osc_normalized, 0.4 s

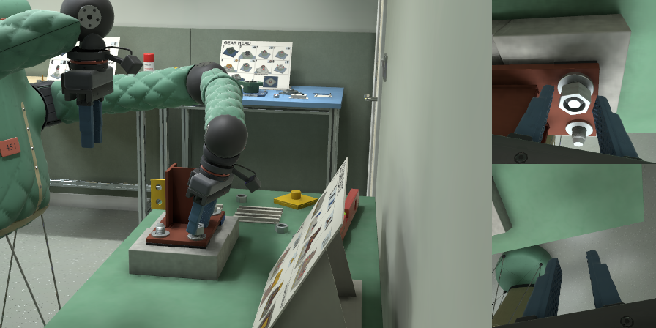R 659 -519 336, 0 0 -100, 14 -99 0, 28. L 752 -247 102, -31 5 -95, -14 -99 0, 43. Camera 1267 -1611 602, -28 93 -24, 96 29 2

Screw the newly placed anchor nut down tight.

[0.000, -0.001, -0.001, 0.000, 0.000, 0.000, 0.49, -0.002, 0.003, 0.002, -0.011, 0.003, 0.007, 0.28]
